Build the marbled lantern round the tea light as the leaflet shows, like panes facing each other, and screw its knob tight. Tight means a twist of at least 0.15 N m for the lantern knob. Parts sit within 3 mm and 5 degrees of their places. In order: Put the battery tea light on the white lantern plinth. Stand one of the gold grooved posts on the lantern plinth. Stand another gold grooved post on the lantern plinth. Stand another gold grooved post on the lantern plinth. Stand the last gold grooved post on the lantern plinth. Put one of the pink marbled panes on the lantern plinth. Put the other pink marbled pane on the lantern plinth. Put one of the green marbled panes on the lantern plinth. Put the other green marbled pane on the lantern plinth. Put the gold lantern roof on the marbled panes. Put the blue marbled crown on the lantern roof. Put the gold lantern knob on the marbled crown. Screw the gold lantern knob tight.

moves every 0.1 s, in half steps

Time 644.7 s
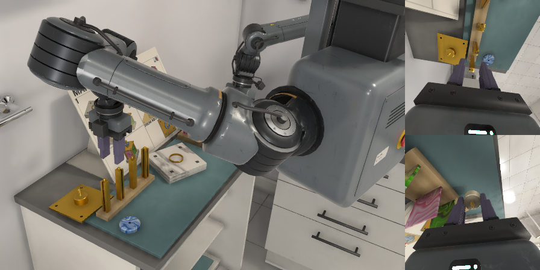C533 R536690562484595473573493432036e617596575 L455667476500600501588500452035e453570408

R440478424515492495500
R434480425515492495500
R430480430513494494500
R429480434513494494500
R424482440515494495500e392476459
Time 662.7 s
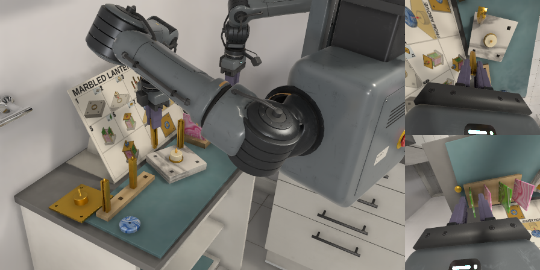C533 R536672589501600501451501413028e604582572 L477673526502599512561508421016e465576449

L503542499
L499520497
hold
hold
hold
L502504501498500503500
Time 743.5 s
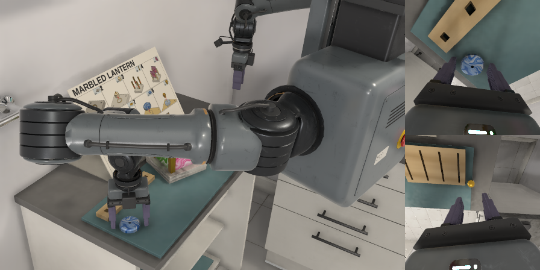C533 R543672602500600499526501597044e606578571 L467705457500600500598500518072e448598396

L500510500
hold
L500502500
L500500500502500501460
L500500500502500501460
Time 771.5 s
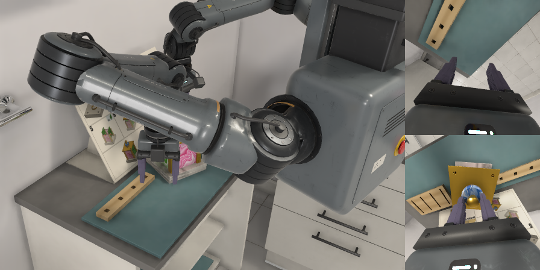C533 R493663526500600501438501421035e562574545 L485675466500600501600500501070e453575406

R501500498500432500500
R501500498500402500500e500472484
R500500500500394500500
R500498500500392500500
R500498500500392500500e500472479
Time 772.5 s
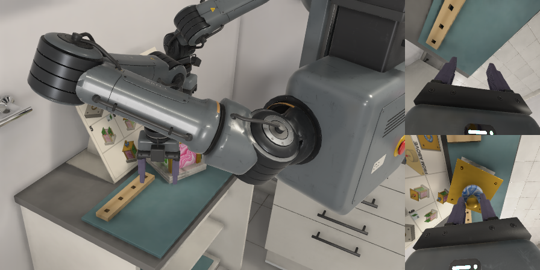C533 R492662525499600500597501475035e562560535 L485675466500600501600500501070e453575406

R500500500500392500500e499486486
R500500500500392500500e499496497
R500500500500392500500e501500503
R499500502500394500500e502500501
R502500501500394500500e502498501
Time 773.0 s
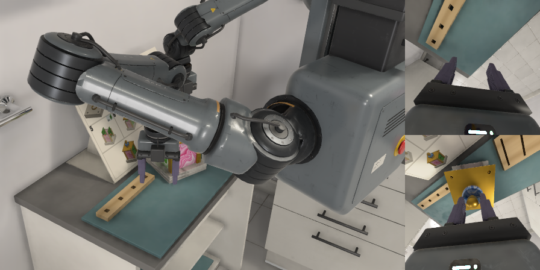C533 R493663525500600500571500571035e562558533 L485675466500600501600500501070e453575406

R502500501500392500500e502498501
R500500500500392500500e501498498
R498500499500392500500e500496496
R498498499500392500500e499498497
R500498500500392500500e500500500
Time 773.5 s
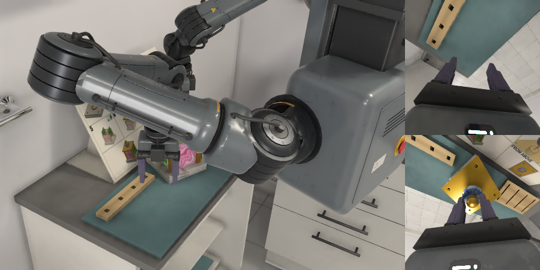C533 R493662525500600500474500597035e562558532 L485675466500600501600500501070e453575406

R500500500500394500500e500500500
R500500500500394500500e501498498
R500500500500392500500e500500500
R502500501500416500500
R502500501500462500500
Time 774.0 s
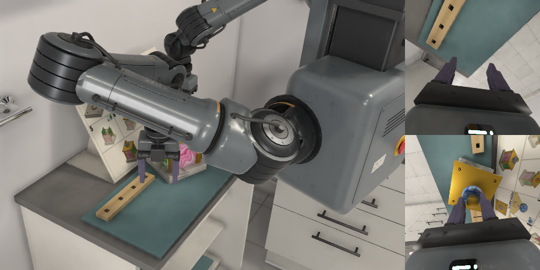C533 R493662526500600500409500541035e563557532 L485675466500600501600500501070e453575406

hold
R501500498498500499500
R501500498498500499487
hold
hold
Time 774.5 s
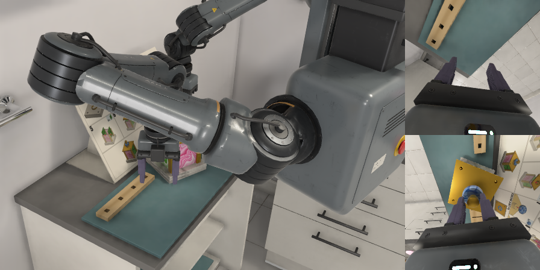C533 R493662525501600500409501540035e563557532 L485675466500600501600500501070e453575406

hold
hold
hold
R500500500500524500500
R500500500500568500495
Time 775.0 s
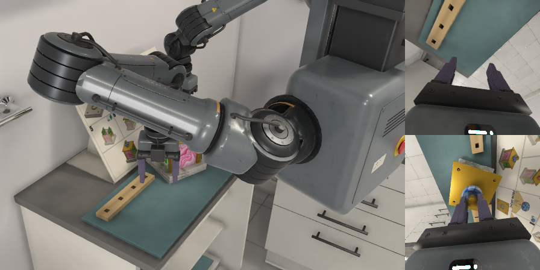C533 R493662525501600499416501554025e563557532 L485675466500600501600500501070e453575406

R499500502500598500500
R499500502500608500500
R500500500501608498500
R498500499501608498500
R498500499500606500500
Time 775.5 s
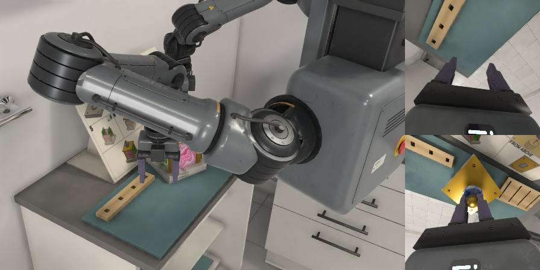C533 R493662525500600499503501600025e562565539 L485675466500600501600500501070e453575406

R500500500500608500500
R500500500500608500500
R500500500500608500500e499520513
R499500502500608500500e499512506
R499500502500608500500e499506502
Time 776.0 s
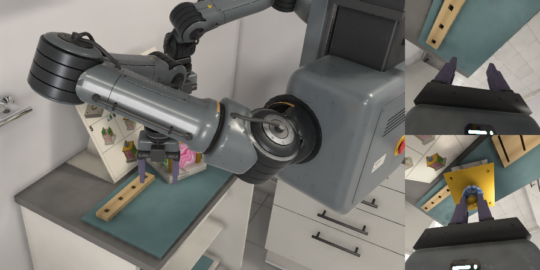C533 R492662525499600499588501548025e562572544 L485675466500600501600500501070e453575406

R499500502502608501500e499498497
R499500502500606500500e500500500
R500500500500606500500e500500500
R500500500500608500500e500500500
R500500500500608500500e498500499
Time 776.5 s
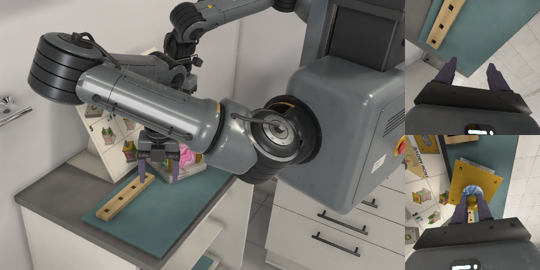C533 R492662526499600500586501449025e562572544 L485675466500600501600500501070e453575406

R500500500500608500500e499502502
R500500500500608500500e499504502
R500500500500608500500e499498497
R500500500500608500500e500500500
R500500500500608500500e500498500
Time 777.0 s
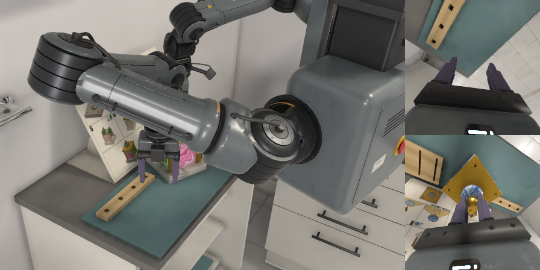C533 R493663526500600501500501400025e562572544 L485675466500600501600500501070e453575406

R500500500500608500500
R500500500500606500500e499518509
R500500500500582500500
R500500500500540500500
hold
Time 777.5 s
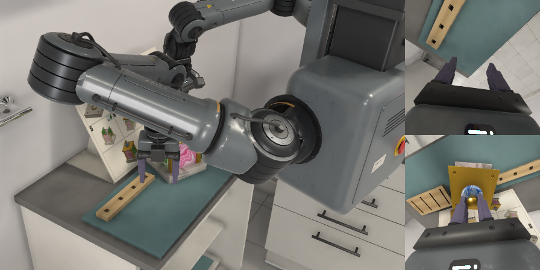C533 R493663526500600501436501423025e562575545 L485675466500600501600500501070e453575406

hold
hold
hold
hold
R500502500
hold
hold
R500502500500500500515
R500502500500500500510
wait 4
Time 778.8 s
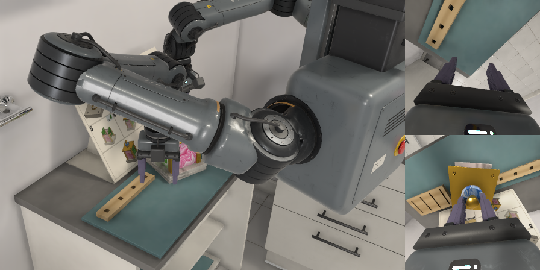C533 R493663526501600501436501423035e562575545 L485675466500600501600500501070e453575406

R500500500500476500500
R502500501500430500500
R502498501500402500500e503472488
R500498500500394500500
R500500500500392500500
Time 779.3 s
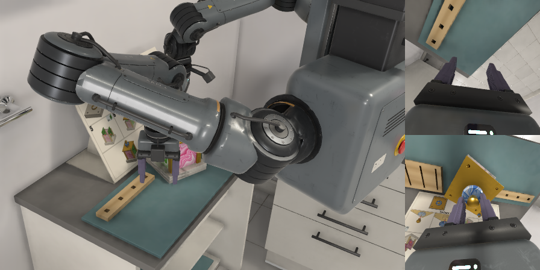C533 R493663526500600501497501400035e562571543 L485675466500600501600500501070e453575406

R500500500500392500500e501472482
R500500500500392500500
R500500500500394500500
R500500500500394500500e501472478
R500500500500392500500
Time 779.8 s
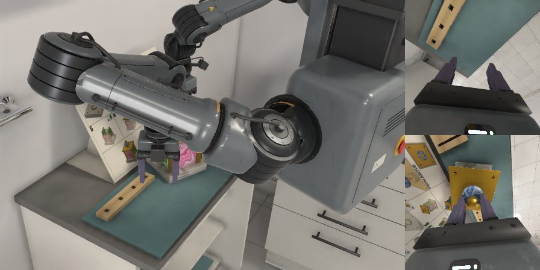C533 R493663526499600500584501446035e562563538 L485675466500600501600500501070e453575406

R500500500500392500500
R500500500500394500500
R500498500500394500500
R501498498500392500500e501492494
R500500500500392500500e502502504
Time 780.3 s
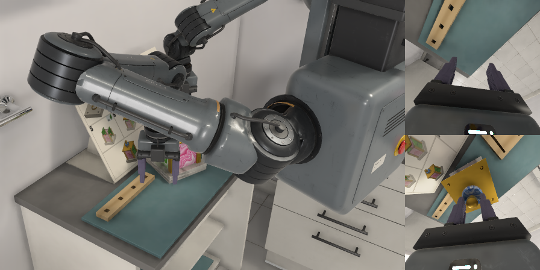C533 R493663525500600500589500546035e562558533 L485675466500600501600500501070e453575406

R499502502500394500500e502502501
R500500500500394500500e500500500
R500500500500394500500e501500503
R500500500500392500500e499500502
R500502500500392500500e500500500
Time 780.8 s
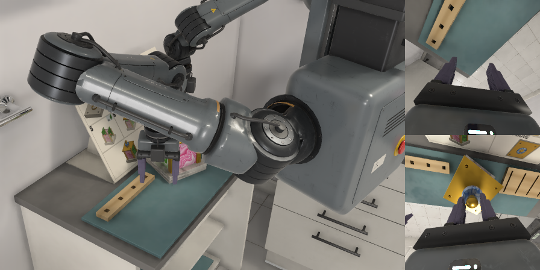C533 R493663525500600500506500600035e562558533 L485675466500600501600500501070e453575406

R499500497500392500500e500500500
R499500497500392500500e500498496
R500500500498394499500e499496495
R500500500500394500500e499498497
R500498500500418500500
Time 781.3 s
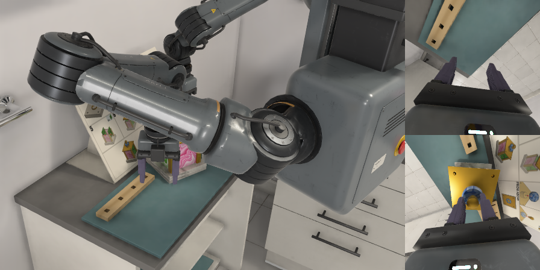C533 R493663525501600500417501556035e562558532 L485675466500600501600500501070e453575406

R500500500500462500500
R500500500500490500500
hold
R500500500500500500487
hold
hold
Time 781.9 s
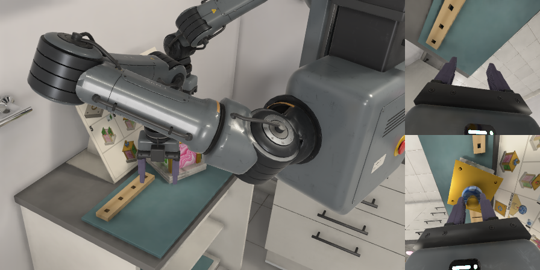C533 R493663525501600500409501541035e562557531 L485675466500600501600500501070e453575406

hold
hold
hold
R501500498500526500500
R501500498500570500496
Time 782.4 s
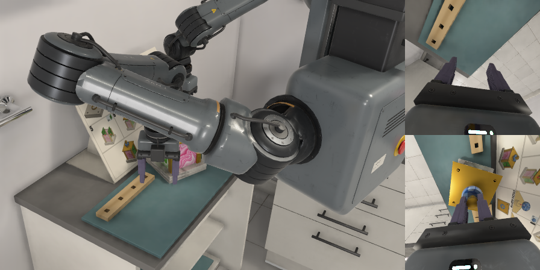C533 R493663525501600500416501555025e562558532 L485675466500600501600500501070e453575406

R500500500500598500500
R499500502500606500500
R501500503500608500500
R502500501500608500500
R500502500500608500500
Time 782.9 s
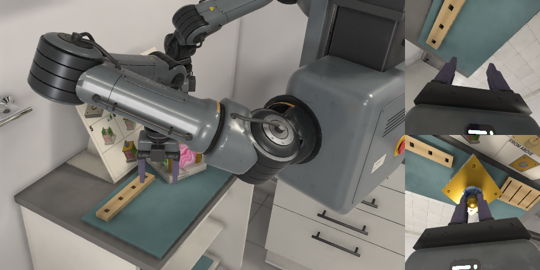C533 R493663525500600499504501600025e562565539 L485675466500600501600500501070e453575406

R500502500500606500500
R500502500500606500500
R501500498500608500500
R500500500500608500500e499514509
R500500500500608500500e499504502
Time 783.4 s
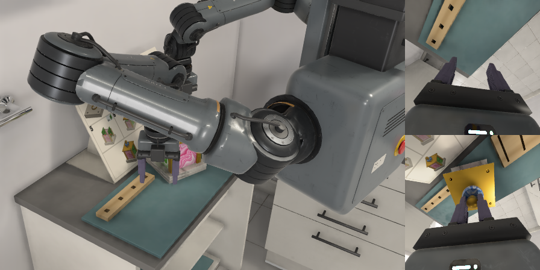C533 R493663525499600500588501548025e562572544 L485675466500600501600500501070e453575406

R500500500500608500500e501496498
R502500501500608500500e501496498
R502500501500608500500e501496498
R500500500500608500500
R500502500500606500500e499504502
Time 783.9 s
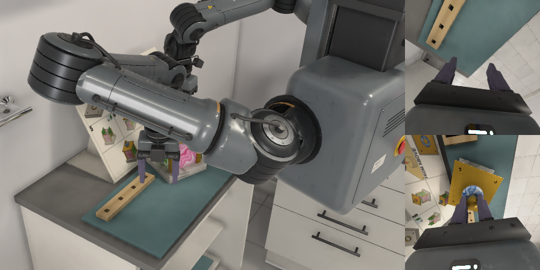C533 R493663526499600500585501448025e562573544 L485675466500600501600500501070e453575406

R500502500500606500500e501496498
R503502499500608500500e500498500
R503502499500608500500e499496497
R500500500500608500500e500500500
R499500502500608500500e500500500
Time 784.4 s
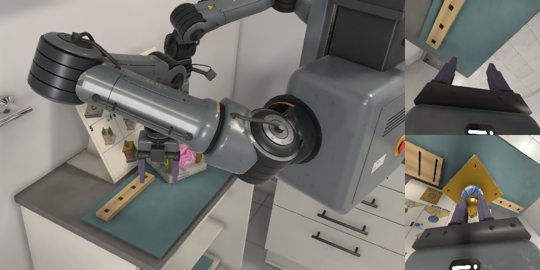C533 R493663526500600501499501400025e562572544 L485675466500600501600500501070e453575406

R499500502500608500500
R500500500500608500500e498520508
R500500500500584500500
R500500500500538500500
hold
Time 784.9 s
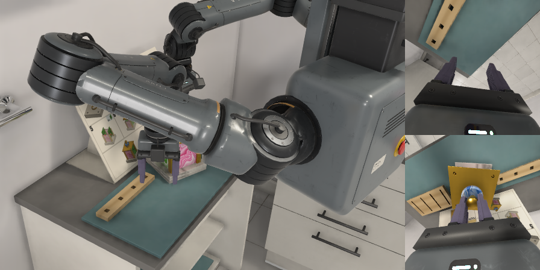C533 R493663526501600501436501423025e562575545 L485675466500600501600500501070e453575406

hold
R500500500500500500514
R500500500500500500510
hold
hold
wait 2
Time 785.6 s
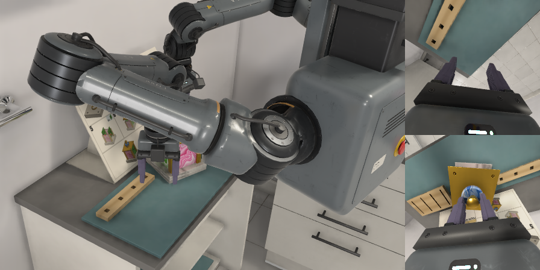C533 R493663526501600501436501423035e562575545 L485675466500600501600500501070e453575406

R500500500500494500500
R500500500500458500500
R500500500500418500500e502478489
R498500499500402500500
R498500499500400500500
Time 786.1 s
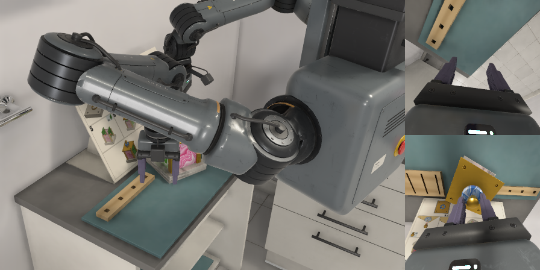C533 R493663526500600501482501402035e562572543 L485675466500600501600500501070e453575406

R500500500500398500500e502472485
R502500501500398500500
R502500501500398500500
R500500500500398500500e502474480
R500500500500400500500
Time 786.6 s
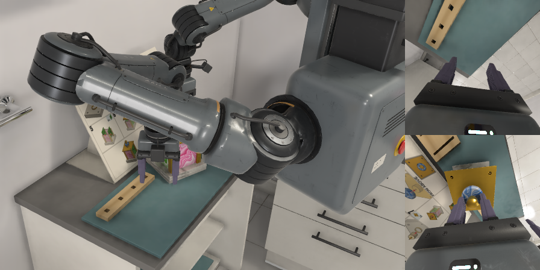C533 R493663526499600501572501431035e562565539 L485675466500600501600500501070e453575406

R500498500500400500500
R498498499500400500500e499472474
R498500499500398500500
R500500500500398500500e501486487
R502498501500398500500e503496499
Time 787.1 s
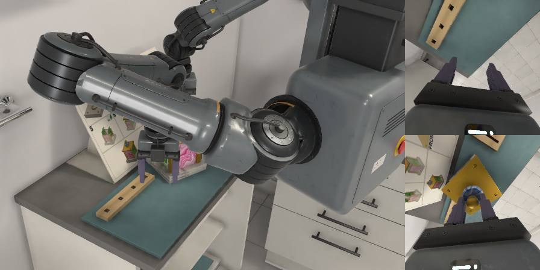C533 R493663525499600500598501521035e562559533 L485675466500600501600500501070e453575406

R502498501500400500500e502498501
R500500500500400500500e500500500
R499502497500398500500e500500500
R498500499500398500500e501498498
R499498502500400500500e501498498
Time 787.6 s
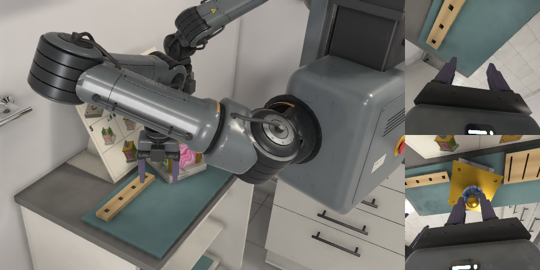C533 R493663525500600499537501593035e562558533 L485675466500600501600500501070e453575406

R499498502500398500500e501502503
R499500502500398500500
R500502500500398500500e499498497
R501502498500398500500e500504504
R502502501500400500500e501504505
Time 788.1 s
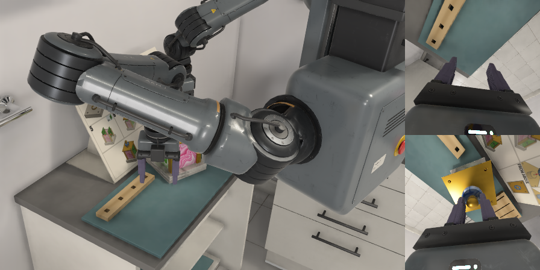C533 R493663525500600500443500582035e562558533 L485675466500600501600500501070e453575406

R502500501500400500500e501502503
R502500501500398500500e500500500
R500500500500398500500e499498497
R500500500501406498500e499496495
R500500500501442498500
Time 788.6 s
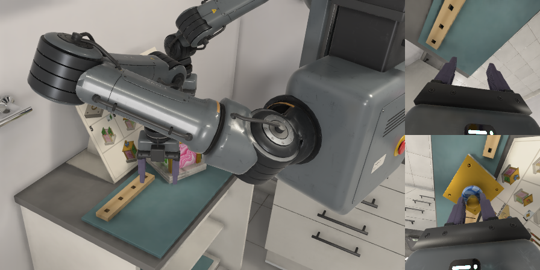C533 R493663526501600501400501501035e562558532 L485675466500600501600500501070e453575406

hold
hold
R500498500500500500465
hold
R500500500
